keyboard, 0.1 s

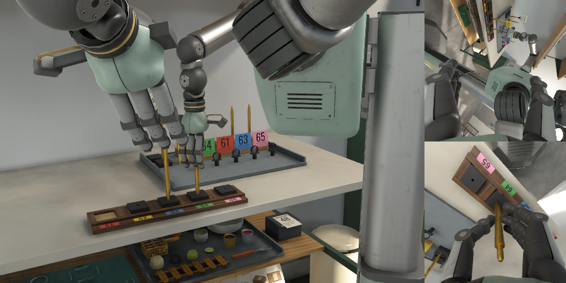R -56 391 1214, 0 100 0, -31 0 -95, 7, tips 0 -8 145, 23 22 147, 0 17 145, -23 22 147. L -72 77 556, 17 47 87, -9 -87 49, 126, tips 0 76 145, 23 -74 147, 0 -74 147, -23 -74 147. Base. Camera 527, -1 27 96, 100 3 0

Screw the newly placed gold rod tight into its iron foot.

R> d1 e12 x7
